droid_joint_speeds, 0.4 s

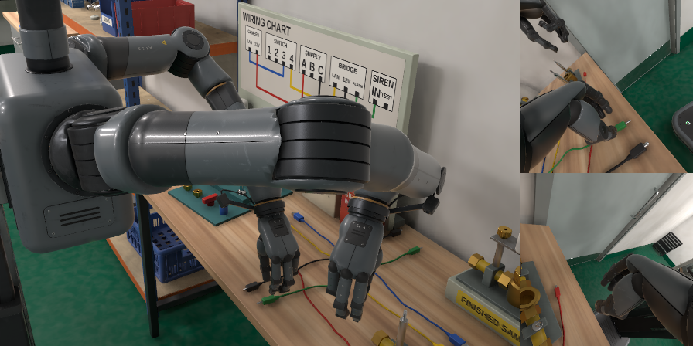R joints 93 79 -111 99 -78 99 -3, 416 -338 183, 0 0 -100, -83 -56 0, 28, tips 17 24 124, 25 68 125, 6 69 125, -13 40 67. L joints 85 36 -114 94 -51 17 129, 401 -89 56, -4 0 -100, 1 100 0, 25, tips 17 -26 124, 25 -67 125, 6 -67 125, -13 -40 67. Torso joints 680. Base. Camera -33 -855 747, 42 79 -45, 89 -46 2

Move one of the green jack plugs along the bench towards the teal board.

[0.00, 0.00, 0.00, 0.00, 0.00, 0.00, 0.00, 0.73, 0.000, -0.003, 0.001, 0.000, 0.000, 0.000, 0.000, 0.002, 0.001, 0.000, 0.000, 0.000, -0.14, -0.03, 0.04, -0.10, 0.00, 0.05, -0.16, 0.83, 0.000, -0.009, -0.003, 0.001, 0.005, -0.002, 0.000, 0.003, 0.000, 0.000, -0.002, -0.002, 0.000, 0.000, 0.000, 0.000]
